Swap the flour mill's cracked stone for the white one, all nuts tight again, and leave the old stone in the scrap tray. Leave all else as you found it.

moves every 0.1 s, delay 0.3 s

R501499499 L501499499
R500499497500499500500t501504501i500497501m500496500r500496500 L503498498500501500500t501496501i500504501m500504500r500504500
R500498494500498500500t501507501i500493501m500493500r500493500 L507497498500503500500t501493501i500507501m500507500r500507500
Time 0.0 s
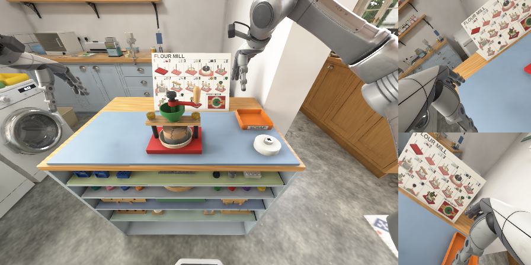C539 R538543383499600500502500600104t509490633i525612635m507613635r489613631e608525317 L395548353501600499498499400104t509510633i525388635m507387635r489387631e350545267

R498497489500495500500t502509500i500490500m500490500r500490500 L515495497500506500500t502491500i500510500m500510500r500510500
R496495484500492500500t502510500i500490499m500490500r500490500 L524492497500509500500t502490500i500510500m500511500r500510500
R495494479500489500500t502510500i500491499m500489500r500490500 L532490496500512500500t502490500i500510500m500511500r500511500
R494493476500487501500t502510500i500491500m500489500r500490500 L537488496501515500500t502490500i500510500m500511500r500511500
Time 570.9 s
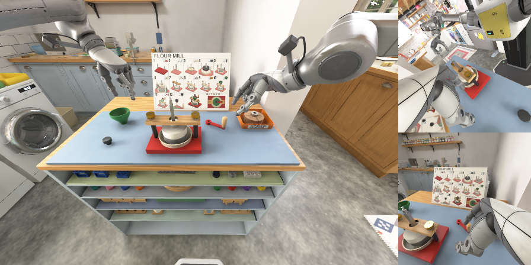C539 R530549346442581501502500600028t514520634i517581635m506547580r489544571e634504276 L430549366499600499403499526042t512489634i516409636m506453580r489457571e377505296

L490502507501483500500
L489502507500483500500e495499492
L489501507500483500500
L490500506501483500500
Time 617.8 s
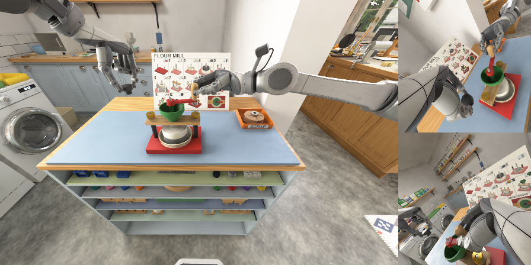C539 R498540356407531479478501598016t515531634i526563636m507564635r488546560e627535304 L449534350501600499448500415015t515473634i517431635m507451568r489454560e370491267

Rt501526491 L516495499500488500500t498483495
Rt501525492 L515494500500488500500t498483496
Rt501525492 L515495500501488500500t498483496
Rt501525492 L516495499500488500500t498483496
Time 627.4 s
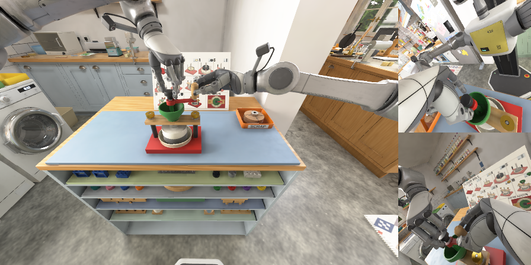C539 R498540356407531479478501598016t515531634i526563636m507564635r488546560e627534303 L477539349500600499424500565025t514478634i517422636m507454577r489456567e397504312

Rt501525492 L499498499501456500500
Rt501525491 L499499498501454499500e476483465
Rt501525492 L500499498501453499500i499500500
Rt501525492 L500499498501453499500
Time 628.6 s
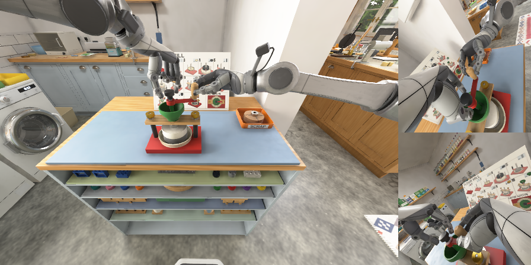C539 R498540356407531479478501598016t515531634i526563636m507564635r488546560e627535304 L477540350501600498445499416025t514478634i516421636m507453580r489457571e389478280

Rt501525492 L500499500502462501500
Rt501525492 L500498499501474501500
Rt501525492 L499498498501486501500
Rt501525492 L499499499
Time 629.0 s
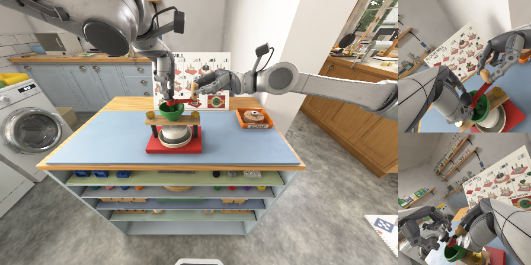C539 R498540356407531479478501598016t515531634i526563636m507564635r488546560e627535304 L477540350502600499507499400025t514478634i516421636m507453580r489457571e404468279

Rt501525492 L499499499500499501500
Rt501525492
Rt501525492
Rt501525492 Li500502500
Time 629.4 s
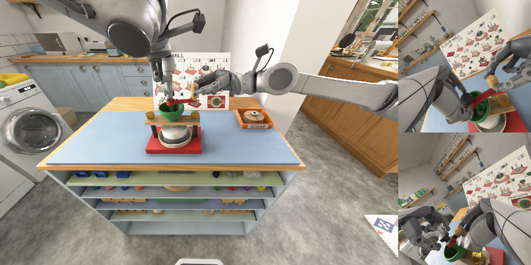C539 R498540356407531479478501598016t515531634i526563636m507564635r488546560e627535304 L477540350501600500525500403025t514478634i516421636m507453580r489457571e408466279

Rt501525492 Lt500497501i500505500
Rt501525492 Lt500496501i500506500
Rt501525492 Lt501495500i500506500
Rt501525492i498486495 Lt501494500i500506500
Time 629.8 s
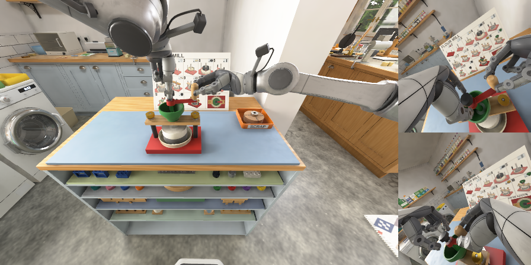C539 R498540356407531479478501598016t515531634i526563636m507564635r488546560e627535304 L477540350501600500525500403023t514477634i516423636m507453580r489457571e408466279

Rt501525492 Lt501494500i500502500
Rt501525492 Lt500499499i500503499
Rt501525492m499491496 Lt500495498i501508498r500500499
Rt501525492 Lt501492498i502513497m500500497r500500497
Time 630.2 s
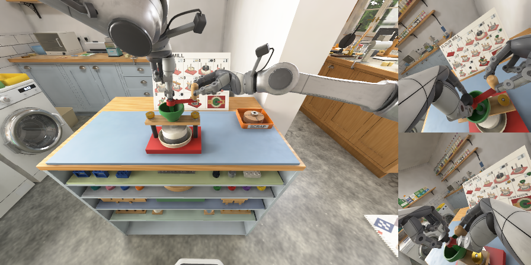C539 R498540356407531479478501598016t515531634i527563636m507564635r488546560e627535304 L477540350501600500525500403016t515472635i516428636m507453580r489457571e408466279

Rt501525492 Lt501488497i502513496
Rt501525492 Lt501488498i502512497m500500497r500500497
Rt501525492 Lt501488497m500500497r500500497
Rt501525492 L499499498500504500500t501488497m500500497r500500497
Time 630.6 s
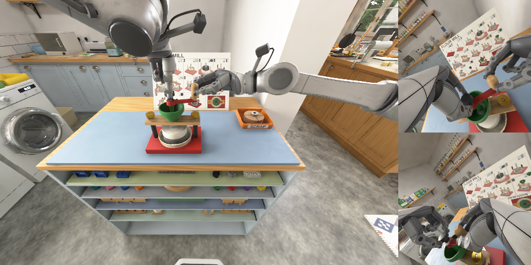C539 R498540356407531479478501598016t515531634i527563636m507564635r488546560e627535304 L477540350501600500525500403015t515472634i516430635m507452577r489457569e408466279

Rt501525492 L499500499500511500500t501488497m500500497r500500497
Rt501525492 L499500499500523500500t501489498m500500497r500499497
Rt502525492 L499500499500536500500t501489498m500500497r500499497e464521502
Rt502525492 L498500499500544499500t501489498m500500497r500499497
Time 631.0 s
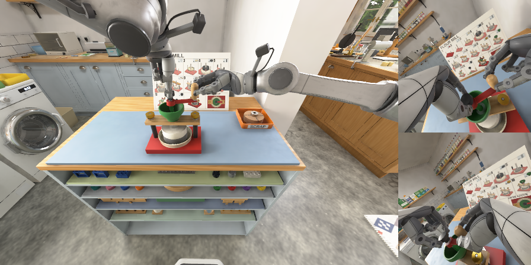C539 R498540356407531479478501598016t515531634i527563636m507564635r488546560e627535304 L477540350500600500518500402015t515471634i517429636m507452574r489457565e406467279

Rt502525492 L498500499500546499500t501488497m500500497r500499498
Rt502525492 L498500499500546499500t501489497m500500497e469528507
Rt502525492 L499500499500546499500t501489497m500499498r500498499
Rt502525492 L499500499499547499500t501489497
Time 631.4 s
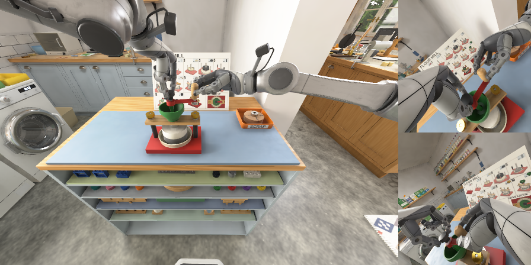C539 R498540356407531479478501598016t515531634i527563636m507564635r488546560e627535304 L477540350500600500462500407015t515471634i517429636m507452570r489455561e391477280

Rt502525491 L499500500499547499500t501489498
Rt502525491 L499500500499546499500t501489498i502513497e497528531
Rt502525492 L500500499499546499500
Rt502525492 L501500498499547500500
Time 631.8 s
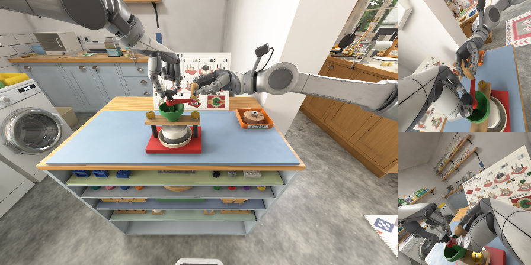C539 R498540356407531479478501598016t515531634i527563636m507564635r488546560e627534304 L477540350499600500413499450015t515471634i517429636m507451568r489453560e383488287

Rt502525492 L500500498499547500500e520524539
Rt502525491i496486494 L500500499499547500500
Rt502525491 L501500499499546500500e532517538
Rt502525491 L500500499499538501500
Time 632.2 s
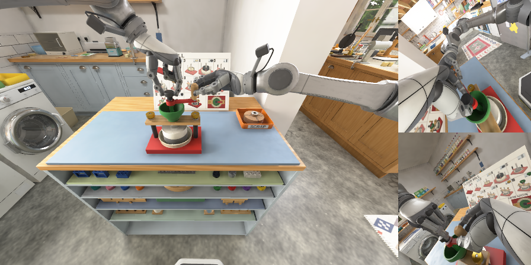C539 R498540356407531479478501598016t515531634i527563636m507564635r488546560e627534303 L477540350500600501401500513015t515471634i517429636m507451568r489453560e387498300

Rt502525492 L500500499499526501500
Rt502525492i497485494 L500500499499514501500
Rt502525492
Rt502525492 L499500498
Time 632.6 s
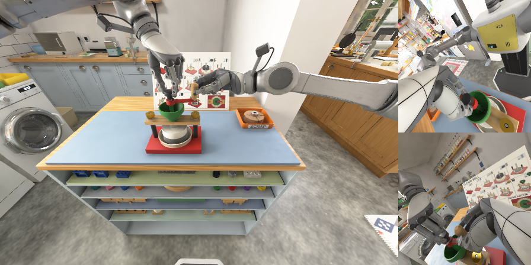C539 R498540356407531479478501598016t515531634i526563635m507564635r488546560e627534303 L477540350500600501421500561015t515471634i517429636m507451568r489453560e396503311

Rt502525492
Rt502525492 Lt501490498i501512497
Rt502525492 Lt500495499i500505499
Rt502525492 L500500499t500501500i501500500
Rt502525492 Li501499500
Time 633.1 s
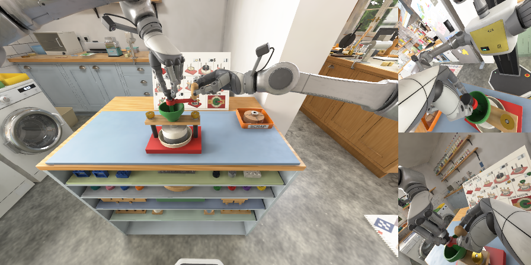C539 R498540356407531479478500598016t515531634i526563635m507564635r488546560e627534303 L477540350499600500424500565016t515472634i517428636m507451568r489453560e397503312

Rt502525492 Li500499500
Rt502525492 Lt500501500
Rt502525492 Lt500502500i500498500
Rt502525492 Lt499506500i500494500m500501502r500501502
Rt502525492 Li500493500m500501506r500502505
Rt502525492 Lt500503500i500496500m500502508r500503507
Rt502525492 Lm499501508r500502507
Rt502525492 Lt500499500i499501499m499500506r500501505
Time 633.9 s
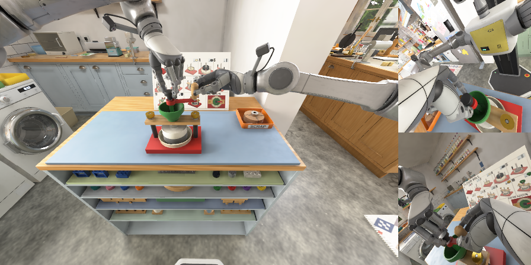C539 R498540356407531479478501598016t515531634i526563635m507564635r488546560e627534303 L477540350499600500424500565024t514478634i517422636m507452571r489455563e398503312

Rt502525492 Lr500500503
Rt502525492 L500499499500496500500r500500502
Rt502525492 L500499499500490500500m500500501
Rt502525492 L499499498500477500500e485493486
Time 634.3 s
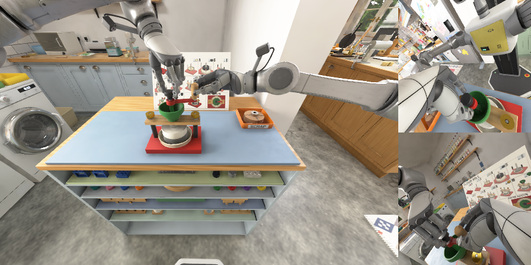C539 R498540356407531479478501598016t515531634i526563635m507564635r488546560e627534303 L477540350499600500424500565024t514478634i516421635m507453579r489457570e398503312

Rt502525492 L499499498500464500500
Rt502525492 L499499498501456500500e474484468
Rt502525492 L499499498501454499500
Rt502525492 L499498499501454499500e481479464
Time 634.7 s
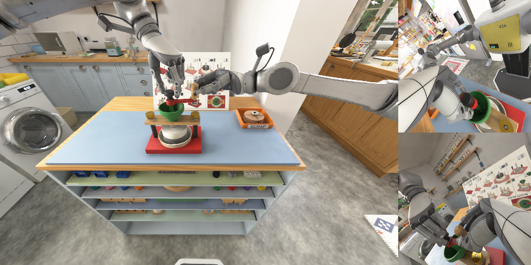C539 R498540355407531479478501598016t515531634i526563635m507564635r488546560e627534303 L477540350499600499408499539024t514477634i516421635m507453580r489457571e392501306

Rt502525492 L499498499501454499500
Rt502525492 L500499498501453499500
Rt502525492 L501499498502453499500e503470468
Rt502525492m499492497 L501499498502454500500
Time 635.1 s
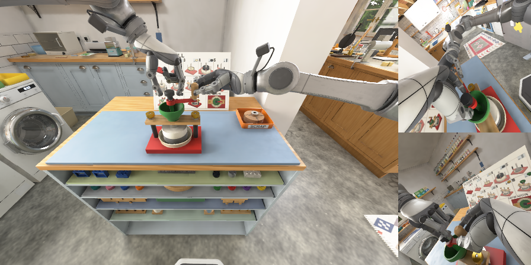C539 R498540356407531479478501598016t515531634i526563635m507564635r488546560e627535303 L477540350499600498403499475024t514477634i516421635m507453580r489457571e384492292

Rt502525492 L501498498501454500500
Rt502525492 L501499498501454500500
Rt502525492 L500499499501453501500e532470491
Rt502525492 L500499499501453501500
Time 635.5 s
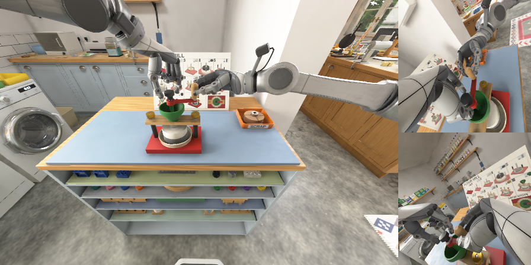C539 R498540356407531479478501598016t515531634i526563635m506564635r488546560e627535304 L477540350501600498439499421024t514477634i516421635m507453580r489457571e387480281

Rt502525492 L500498499501454501500
Rt502525492 L500498499502462501500e535484506
Rt502525492 L500498499501474501500
Rt502525492 L499499499500486501500
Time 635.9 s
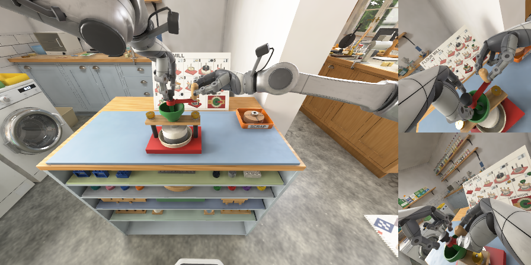C539 R498540356407531479478501598016t515531634i526563635m506564635r488546560e627535304 L477540350502600499500499400024t514477634i516421635m507453580r489457571e401469278

Rt502525492
Rt501525492
Rt501525492
Rt501525492 Lt500499500
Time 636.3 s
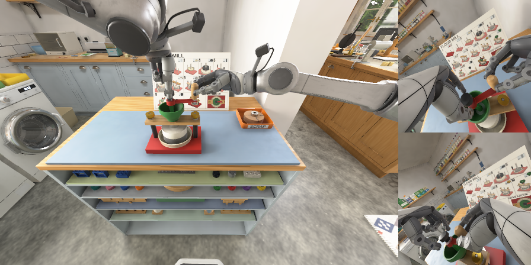C539 R498540356407531479478501598016t515531634i526563635m506564635r488546560e627535304 L477540350501600500525499403024t514477634i516421635m507453580r489457571e408466279

Rt501525492 Lt501495500i500504500
Rt501525492
Rt501525492 Lt501495500i500505500
Rt501525492 Lt501495500i500505500
Rt501525492 Li500505500
Rt501525492 Lt500500499i500501500
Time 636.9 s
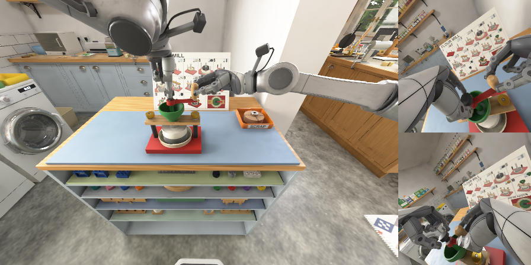C539 R498540356407531479478501598016t515531634i526563635m506564635r488546560e627535304 L477540350501600500525499403018t515473634i516424635m507453580r489457571e408466279

Rt501525492 Lt500496499i500504499
Rt501525492 Lt500491498i501509498m500500497r500500497
Rt501525492 Lt501488497i502511497
Rt501525492 Lt501489497m500500496r500500497
Rt501525492 Lt501489497i502511497m500500497r500500497
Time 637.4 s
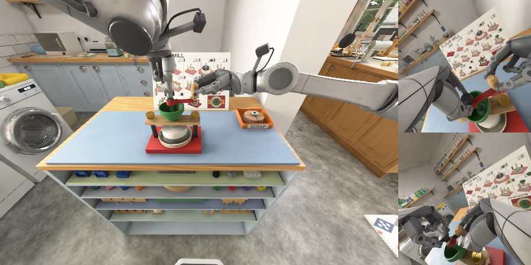C539 R498540356407531479478501598016t515531634i526563635m506564635r488546560e627535304 L477540350501600500525499403015t515471634i516427635m507453580r489457571e408466279

Rt501525492 L499500499501504500500t501489497i501511497m500500497r500500497
Rt501525492 L499500499501511500500t501489498m500500497r500500497
Rt501525492 L499500498500523500500t501489498m500500497r500499497
Rt501525492 L499500499499536500500t501489498m500500497r500499497
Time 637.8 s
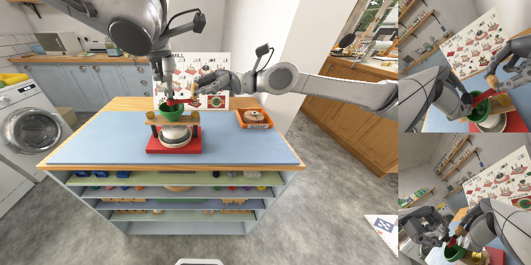C539 R498540356407531479478501598016t515531634i526563635m506564635r488546560e627535304 L477540350501600500524500403013t515470634i517427635m507453575r489457567e407466279

Rt501525492 L498500499500544500500t501489497m500500497r500499497
Rt501525492 L498500499500546499500t501489497m500500497r500499498e463528504
Rt500525492 L499500499500546499500
Rt500525492 L500500499500547499500t501489497m500499498r500499499
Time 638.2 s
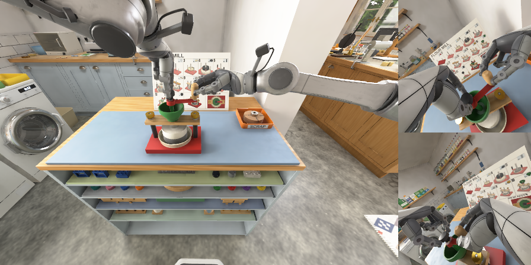C539 R498540356407531479478500598016t515531634i526563635m506564635r488546560e627535304 L477540350500600499486499401013t515470634i516427635m507453571r489456563e394475281

Rt500525492 L500500499500547499500t501489498r500498499
Rt500525492 L500500499499547499500t501489498m500498499
Rt500525492 L500500499499546499500t501489498e498527530
Rt500525492 L500500499499546499500t501489497
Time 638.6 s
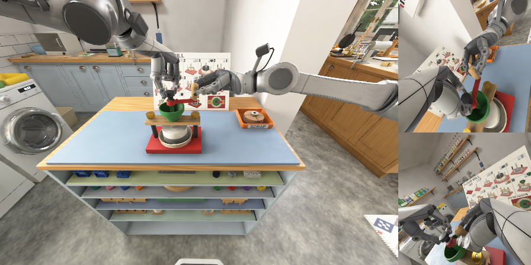C539 R498540356407531479478501598016t515531634i526563635m506564635r488546560e627535304 L477540350499600500428499430014t515469634i516427635m507453568r489454561e384485284

Rt500525492 L501500499499547500500t501489497
Rt500525492 L501500499499547500500t501489497e520523539
Rt500525492 L501500499498547500500t501489497
Rt500525492 L501500499498546500500t501489497e531518537
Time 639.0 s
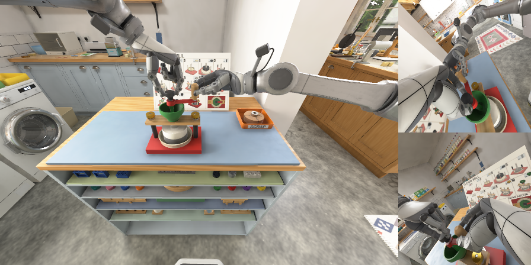C539 R498540356407531479478501598016t515531634i526563635m506564635r488546560e627535304 L477540350499600500401500488014t515470634i516428635m507451568r489453560e385496297

Rt500525492 L500500499499538500500t501489497
Rt500525492 L500500498499526500500t501489497
Rt500525492 L500500498499515501500t500489498
Rt500525492 L500500498t500489498
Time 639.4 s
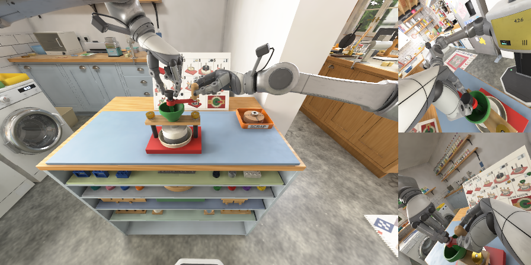C539 R498540356407531479478501598016t515531634i526563635m506564635r488546560e627534303 L477540350500600500414500550014t515470634i516428635m507451568r489453560e394503310

Rt500525492 Lt500489498
Rt500525492 Lt500489497
Rt500525492 Lt500490497i501510498
Rt500525492 Lt500495499i500504499
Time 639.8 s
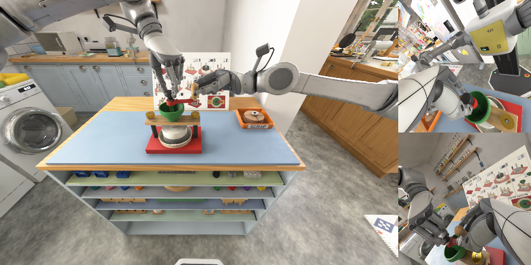C539 R498540356407531479478501598016t515531634i526563635m506564635r488546560e627534303 L477540350499600500424500565015t515470634i516428635m507451568r489453560e397504313

Rt500525492 Lt500500501i500499500
Rt499525492 Lt500501500
Rt499525492
Rt499525492 Lt500501500i500499500
Rt499525492 Lt500502500i500498500
Rt499525492 Lt499505500i500495500m500501502r500501502
Rt499525492 Lt499505499m500501506r500502505
Rt499525492 Lm500501506r500501506
